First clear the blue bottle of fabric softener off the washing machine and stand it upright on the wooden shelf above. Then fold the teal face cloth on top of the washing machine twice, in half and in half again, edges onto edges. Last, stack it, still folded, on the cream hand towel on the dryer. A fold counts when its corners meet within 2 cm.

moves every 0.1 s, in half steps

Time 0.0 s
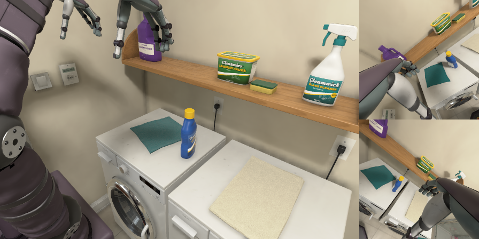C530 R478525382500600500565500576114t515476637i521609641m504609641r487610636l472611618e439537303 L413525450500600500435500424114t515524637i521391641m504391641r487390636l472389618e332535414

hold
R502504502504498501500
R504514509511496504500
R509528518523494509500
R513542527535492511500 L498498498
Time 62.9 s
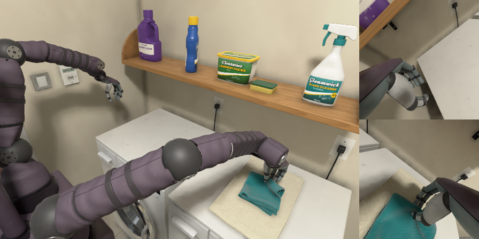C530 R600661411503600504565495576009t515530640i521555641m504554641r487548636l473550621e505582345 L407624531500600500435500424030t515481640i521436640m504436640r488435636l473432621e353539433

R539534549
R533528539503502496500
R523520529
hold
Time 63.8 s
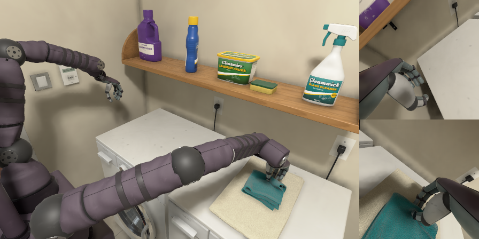C530 R605666417504600506566493575009t515530640i521555641m504554641r487548636l473550621e508591351 L407624531500600500435500424030t515481640i521436640m504436640r488435636l473432621e353539433

hold
hold
R500498500t500502499
R502496502t500498500i500503500m500503500r500505500l500506501
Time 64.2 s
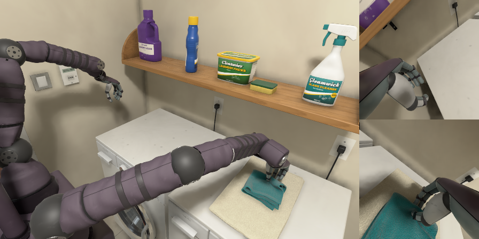C530 R605666417505600505566493575011t515529640i521555641m504554641r487549636l473551621e508591351 L407624531500600500435500424030t515481640i521436640m504436640r488435636l473432621e353539433

R501496504t500489500i500511500m500511500r500514500l500512501
R503496505t500484500i500516500m500515500r500518500l500523500
R503496505t500486500m500514500r501513499l500518499
R503496505r500511500
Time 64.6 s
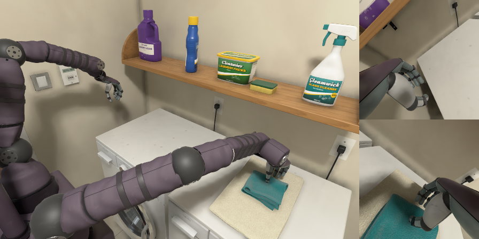C530 R606666418505600505566493575041t515514640i521570641m504569641r488566636l473573621e508592352 L407624531500600500435500424030t515481640i521436640m504436640r488435636l473432621e353539433

R503494507r500507500l500504500
R503494507
R505494507l500501500
R505494507
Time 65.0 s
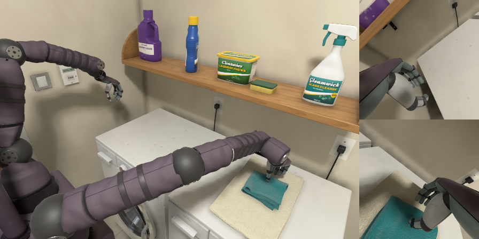C530 R607665419505600505566493575044t515512640i521571641m504571641r487572636l473575621e508594354 L407624531500600500435500424030t515481640i521436640m504436640r488435636l473432621e353539433

R505488507
R505474507
R503450505
R500428498
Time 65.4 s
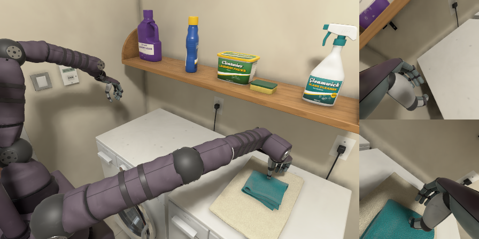C530 R608661420505600505566493575044t515512640i521571641m504571641r487572636l472575621e508595355 L407624531500600500435500424030t515481640i521436640m504436640r488435636l473432621e353539433

R491424474498500502500
R482430447495500503500
R477454420493500507500 L498498498
R475476407493498507500
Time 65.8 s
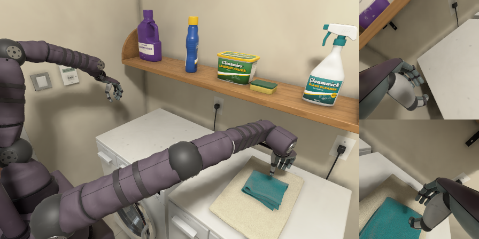C530 R605651412503600503566496575044t515512640i521571641m504571641r487572636l473575621e506587351 L407624531500600500435500424030t515481640i521436640m504436640r488435636l473432621e353539433

R478492416493498507500
R482498437
R489498463497500504500
R494498480
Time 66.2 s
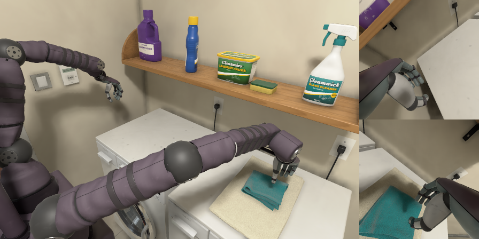C530 R603651403501600501565499576044t515512640i521571641m504571641r487572636l473575621e505581343 L407624530500600500435500424030t515481640i521436640m504436640r488435636l473432621e353539433

hold
hold
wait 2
R493504493498506502500
R489510484497514504500
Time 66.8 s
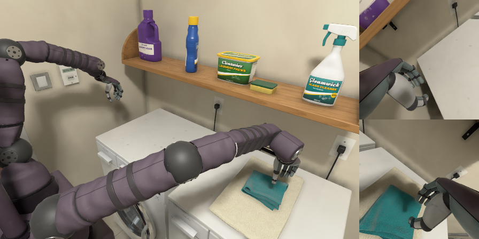C530 R603651402500600500566500575044t515512640i521571641m504571641r487572636l473575621e505581343 L407624530500600500435500424030t515481640i521436640m504436640r488435636l473432621e353539433

R483518470495526507500
R480526459492534509500
R477530451492540511500e482468500
R476534448492544511500e483470505
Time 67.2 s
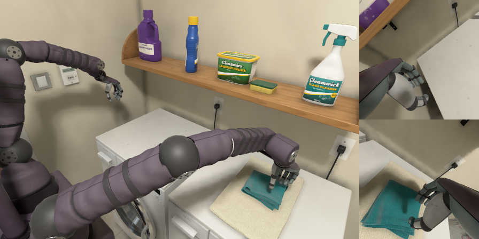C530 R600656396494600497578506562044t515512640i521571641m504571641r487572636l473575621e502575342 L407624530500600500435500424030t515481640i521436640m504436640r488435636l473432621e353539433

R476536446492544511500
R476538448492542511500
R481540460492532509500
R487542473495520505500
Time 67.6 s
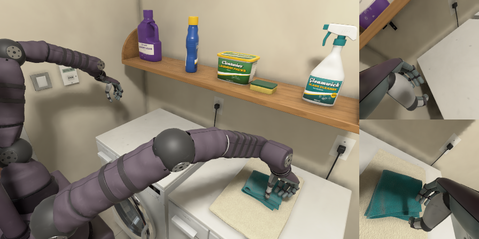C530 R596661389489599495588512545044t515512640i521571641m504571641r487572636l473575621e500572344 L407624530500600500435500424030t515481640i521436640m504436640r488435636l473432621e353539433

R493538486
R495530495498504502500
hold
hold
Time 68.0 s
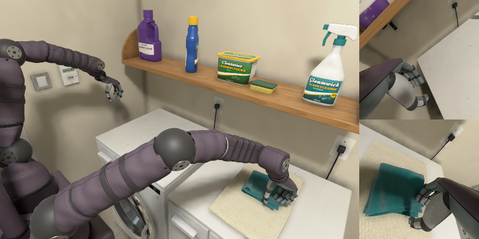C530 R596666387487599494590514541044t515512640i521571641m504571641r487572636l473575621e500573345 L407624531500600500435500424030t515481640i521436640m504436640r488435636l473432621e353539433

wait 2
R498500500i499500499
R498500500500500498500
R498500498i500501499
R498500498i500501500
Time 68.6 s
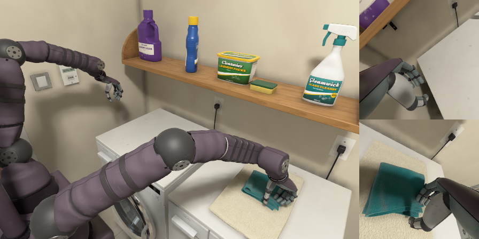C530 R596667388487599494590514541044t515512640i521571640m504571641r487572636l473575621e500573345 L407624530500600500435500424030t515481640i521436640m504436640r488435636l473432621e353539433

R496500497
R495502497m500500499
R491500496
R489500496i500500501
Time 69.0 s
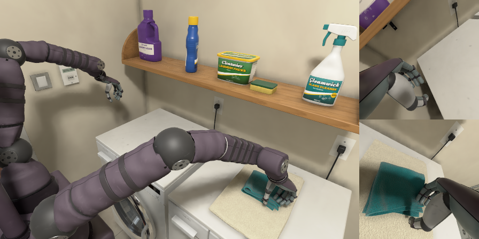C530 R595667387488599494590514541044t515512640i521572640m504572640r487572636l473575621e500572345 L407624531500600500435500424030t515481640i521436640m504436640r488435636l473432621e353539433

R487500495
R487500495
R485500495
R485500495
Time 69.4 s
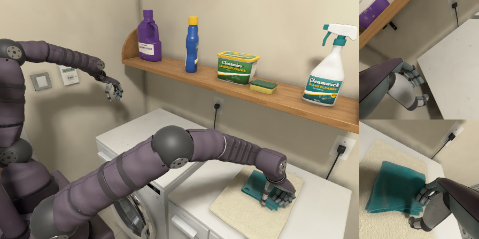C530 R594667387488599494590514541045t515512640i521573641m504572640r487572636l473575621e499571345 L407624530500600500435500424030t515481640i521436640m504436640r488435636l473432621e353539433

R486500497m500500501
R488500498i501498500
Ri501498499
Rm500499500
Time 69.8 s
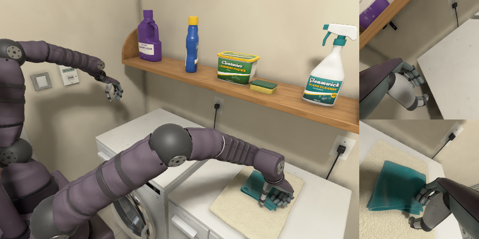C530 R592667386488599494590513541045t515512640i521572641m504572641r487572636l473575621e498570345 L407624530500600500435500424030t515481640i521436640m504436640r488435636l473432621e353539433

R495500497i500498499
hold
hold
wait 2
R498488500i499499500
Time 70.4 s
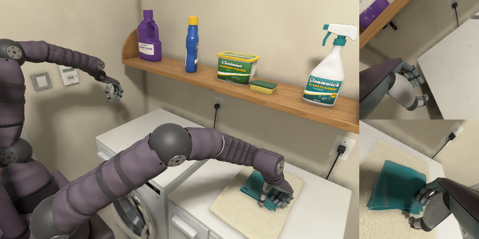C530 R592668386488599494590514541044t515512640i521571640m504572641r487572636l473575621e498570344 L407624531500600500435500424030t515481640i521436640m504436640r488435636l473432621e353539433

R499478496m500499499
R507468483500490500500
R514464468500480500500
R520468459502472500500
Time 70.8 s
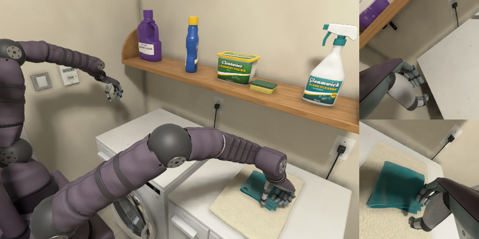C530 R593664384488599493589514544043t515512640i521570640m504571640r487572636l473575621e498569342 L407624531500600500435500424030t515481640i521436640m504436640r488435636l473432621e353539433

R520474459502472500500i500501500
R514484472
hold
R501496494
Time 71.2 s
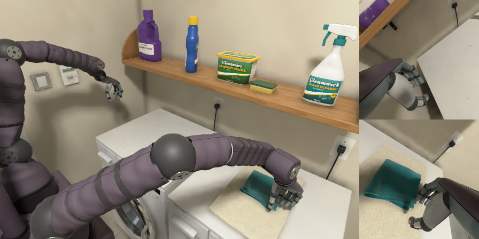C530 R595661379488599493583514555044t515512640i521571640m504571640r487572636l473575621e500571336 L407624530500600500435500424030t515481640i521436640m504436640r488435636l473432621e353539433

R498498498500498500500
R498498498
hold
hold
R498508498
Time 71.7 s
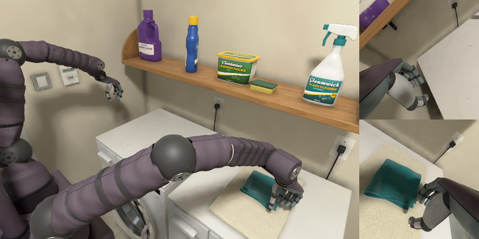C530 R595661379488599493582514555044t515512640i521571640m504571640r487572636l473575621e500572336 L407624530500600500435500424030t515481640i521436640m504436640r488435636l473432621e353539433

R498520498
R499530496
R499534496
R496528497
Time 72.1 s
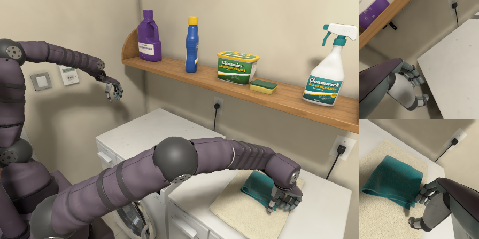C530 R596666379488599492582514555044t515512640i521571640m504571640r487572636l473575621e501573336 L407624530500600500435500424030t515481640i521436640m504436640r488435636l473432621e353539433

R496518497
hold
hold
R495500497i501500500
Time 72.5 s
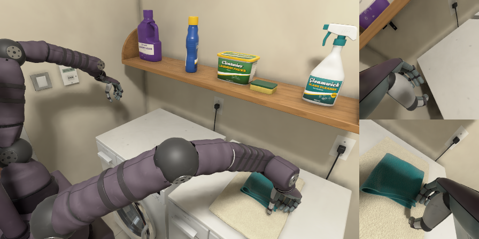C530 R595668379488599493582514555044t515512640i521572640m504571640r487572636l473575621e502574336 L407624530500600500435500424030t515481640i521436640m504436640r488435636l473432621e353539433

R493500495m500501501
R489500494
R487498491
R487498491i500499501
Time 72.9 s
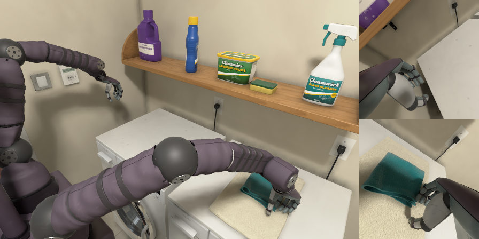C530 R594668378489599493582514555045t515512640i522572640m504572641r487572636l473575621e501573336 L407624530500600500435500424030t515481640i521436640m504436640r488435636l473432621e353539433

R487498491
R487500491
Ri499498500
Ri499498499
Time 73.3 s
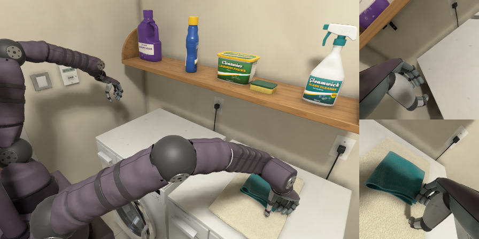C530 R593668377489599493582514555045t515512640i521572641m504572641r487572636l473575621e500571335 L407624530500600500435500424030t515481640i521436640m504436640r488435636l473432621e353539433

R495498497
hold
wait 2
R496498497
R495498497
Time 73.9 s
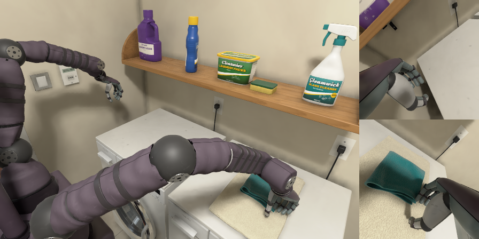C530 R593668376488599493582514555044t515512640i521571641m504572641r487572636l473575621e500571335 L407624530500600500435500424030t515481640i521436640m504436640r488435636l473432621e353539433

R491498494
R489498492i501500500
R489498492
R489498492
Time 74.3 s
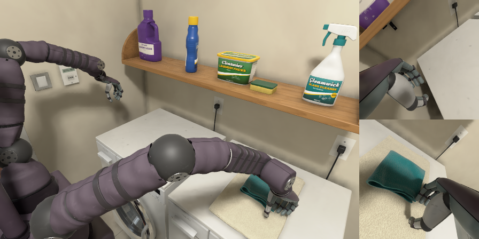C530 R591668375488599493582514555044t515512640i521571641m504572641r487572636l473575621e499570334 L407624530500600500435500424030t515481640i521436640m504436640r488435636l473432621e353539433

R493494495
R495490497
R496480499
R498468502
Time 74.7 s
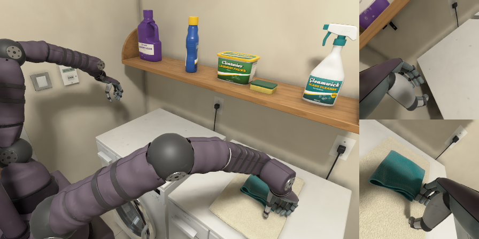C530 R591667375488599492582514555044t515512640i521571641m504572641r487572636l473575621e499569333 L407624530500600500435500424030t515481640i521436640m504436640r488435636l473432621e353539433

R494448509
R490432518
R480420537
R474418550
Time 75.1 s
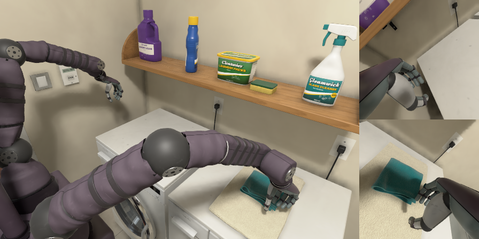C530 R590658377489599493582514555044t515512640i522571641m504572641r487572636l473575621e496565334 L407624530500600500435500424030t515481640i521436640m504436640r488435636l473432621e353539433

R471428555
R474442550
R481462533
hold
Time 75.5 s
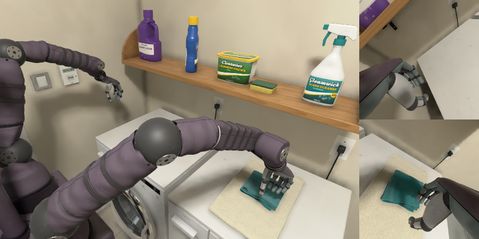C530 R586649385489599493582514555044t515512640i522571641m504572641r487572636l473575621e492561336 L407624531500600500435500424030t515481640i521436640m504436640r488435636l473432621e353539433

hold
hold
hold
R498502500500508500500
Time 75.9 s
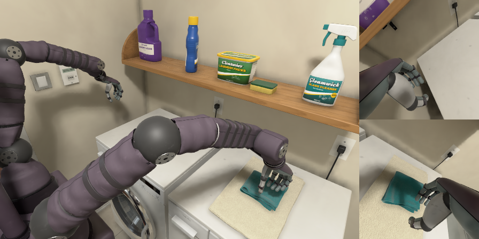C530 R586648386488599493582514555044t515512640i522571641m504572641r487572636l473575621e492561337 L407624530500600500435500424030t515481640i521436640m504436640r488435636l473432621e353539433

R498508498500516500500
R497516495500530498500
R495522493500540498500
R495524493501546496500
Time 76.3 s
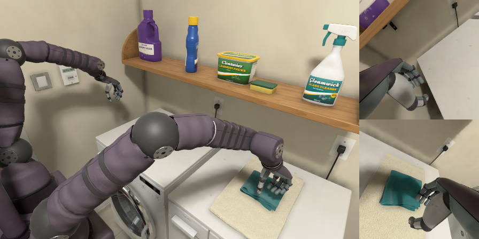C530 R585651386488599494590514541044t515512640i522571641m504572641r487572636l473575621e491560339 L407624530500600500435500424030t515481640i521436640m504436640r488435636l473432621e353539433

R496526491499548496500
R496528491499550496500
R496526491499550496500e486496548
R496526491499552494500e486498550
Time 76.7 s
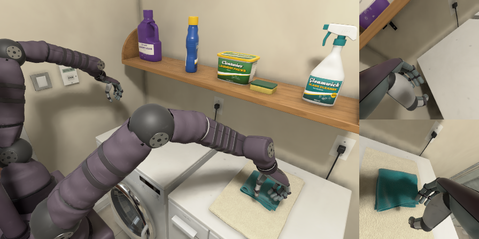C530 R585656384489599498599512513044t515512640i522571641m504572641r487572636l473575621e488558348 L407624531500600500435500424030t515481640i521436640m504436640r488435636l473432621e353539433

R495526493501550494500e488502553
R495528493501550494500e489508557
R497526493501550496500
R498526491499552496500
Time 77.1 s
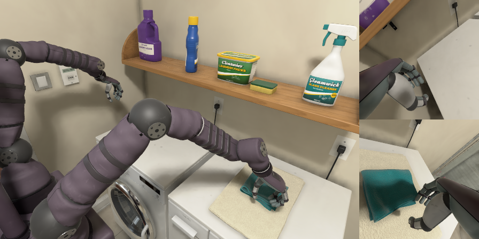C530 R585660384490600501599510489044t515512640i522571641m504572641r487572636l473575621e486558354 L407624531500600500435500424030t515481640i521436640m504436640r488435636l473432621e353539433

R496526491499550496500
R495530493499542496500
R497534495499532496500
R497536495498520498500
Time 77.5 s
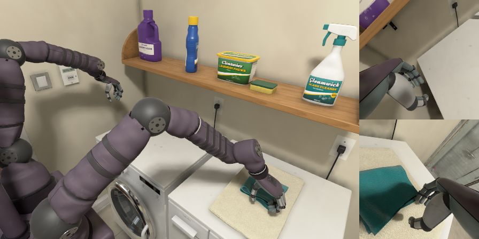C530 R585666383493600502594507466044t515512640i522571641m504572641r487572636l473575621e485562363 L407624531500600500435500424030t515481640i521436640m504436640r488435636l473432621e353539433

R499534496
R498526498
R498520498500502500500
R498512500
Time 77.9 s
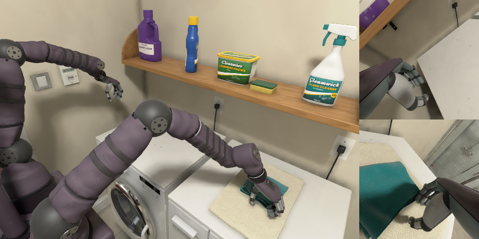C530 R585669383493600502593507464044t515512640i522571641m504572641r487572636l473575621e486564365 L407624531500600500435500424030t515481640i521436640m504436640r488435636l473432621e353539433

hold
R500502498
R503498496
R507498495i499500500
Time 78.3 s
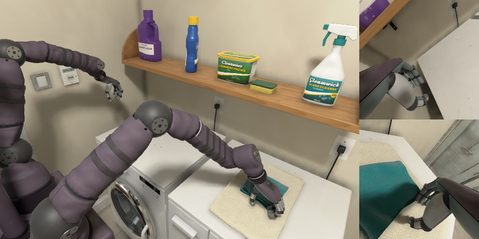C530 R585670382493600502593507464044t515512640i522571640m504572641r487572636l473575621e486564366 L407624531500600500435500424030t515481640i521436640m504436640r488435636l473432621e353539433

R507498495i499501500
R507498495
R507498493
R507498493
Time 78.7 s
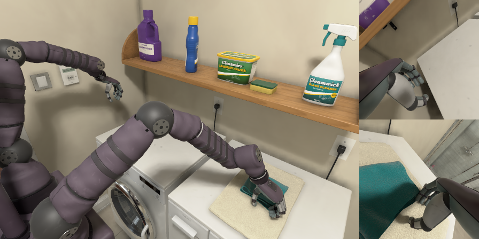C530 R586670382493600502593507464044t515512640i521571640m504572641r487572636l473575621e487565365 L407624531500600500435500424030t515481640i521436640m504436640r488435636l473432621e353539433

hold
R503498496
hold
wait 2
R495490497
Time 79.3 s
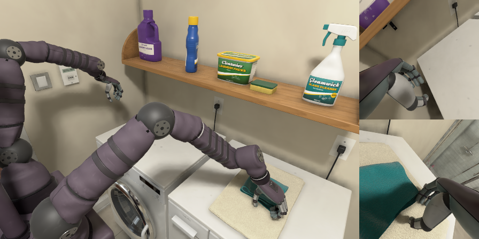C530 R587670381493600502593507464044t515512640i521571640m504572641r487572636l473575621e488566365 L407624531500600500435500424030t515481640i521436640m504436640r488435636l473432621e353539433

R491476494
R482446497500498500500
R477422504500494500500
R477420514500482500500
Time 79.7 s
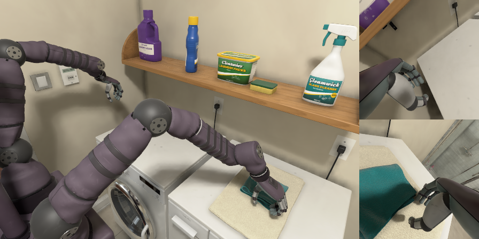C530 R585664381493600502593507465044t515512640i521572640m504572641r487572636l473575621e485561363 L407624531500600500435500424030t515481640i521436640m504436640r488435636l473432621e353539433

R477434522500468500500
R481450525500456500500
R482458527500450500500
R482462529502448500500
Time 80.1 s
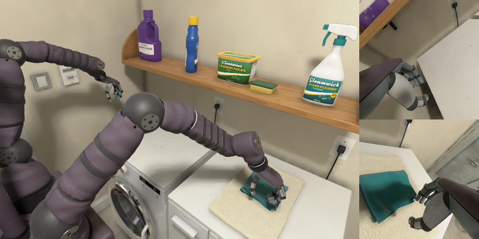C530 R582655385493600500598507484044t515512640i521572640m504572641r487572636l473575621e482556357 L407624531500600500435500424030t515481640i521436640m504436640r488435636l473432621e353539433

R482464529502448498500
R484464529502450498500
R485466526500452498500
R487472522500460500500
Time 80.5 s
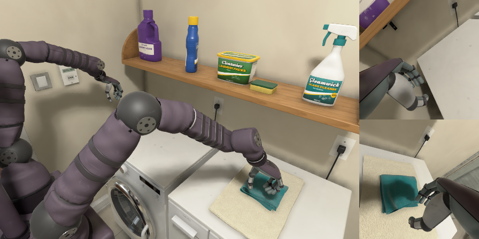C530 R580650390493600499599507511044t515512640i521572640m504572641r487572636l473575621e481553350 L407624531500600500435500424030t515481640i521436640m504436640r488435636l473432621e353539433

R489478514500470500500
R492486509
hold
hold
